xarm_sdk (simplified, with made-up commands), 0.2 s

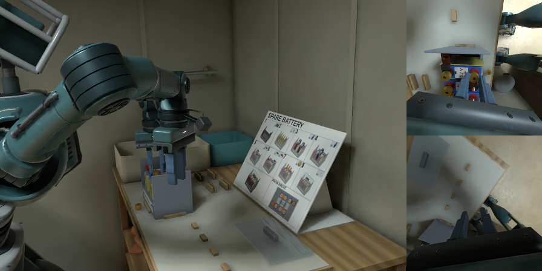R 366 -209 1000, -2 1 -100, -71 -70 1, 28. L 381 83 930, 0 0 -100, -98 21 0, 20. Base. Camera 158 -999 1289, 32 92 -23, 94 -34 -5
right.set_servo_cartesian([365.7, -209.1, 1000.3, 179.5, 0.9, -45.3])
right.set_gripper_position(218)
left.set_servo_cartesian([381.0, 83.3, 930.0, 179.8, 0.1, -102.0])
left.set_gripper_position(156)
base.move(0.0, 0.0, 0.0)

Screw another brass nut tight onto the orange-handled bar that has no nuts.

right.set_servo_cartesian([365.7, -209.2, 1000.2, 179.5, 0.9, -45.3])
left.set_servo_cartesian([380.9, 83.4, 930.0, 180.1, -0.2, -119.8])
left.set_gripper_position(1)
base.move(-0.1, 0.1, 0.0)
